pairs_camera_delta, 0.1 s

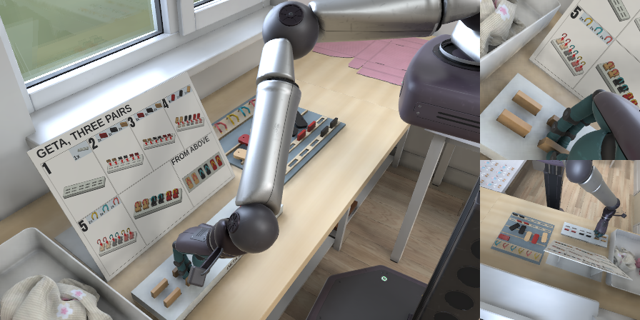R -92 223 790, -6 77 64, -81 -42 42, 5, tips 14 36 125, 24 56 126, 7 57 126, -10 43 56, -22 42 51. Base. Camera 703, 0 -79 -61

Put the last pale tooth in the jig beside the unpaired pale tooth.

position x=+2 y=-10 z=-7 rotation rx=+0.0 ry=-0.1 rz=+0.1 grip=+11 thumb thumb_x=+0 thumb_y=-7 thumb_z=+0 index index_x=+0 index_y=+8 index_z=+0 middle middle_x=+0 middle_y=+8 middle_z=-1 ring ring_x=+0 ring_y=-1 ring_z=+2 little little_x=+1 little_y=+0 little_z=+0 | base forward=+0 left=+0 turn_left=+0.0
